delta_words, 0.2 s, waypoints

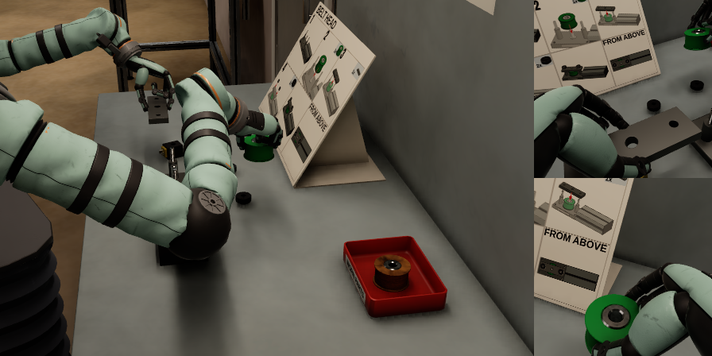R -14 538 1155, -4 82 57, 100 0 8, 30, tips 12 10 105, 12 67 105, 5 38 53. L -230 546 1362, 10 81 -57, -98 0 -17, 21, tips 13 -16 104, 13 -63 105, 5 -37 53. Base. Camera 664, 0 47 88, 100 0 0

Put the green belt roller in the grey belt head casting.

R left 51 away 9 ccw 4 close 15t502525495i503474494m500500500 L right 0 tipaway 0 close 15t503474492i503525492m500500500 B500500500
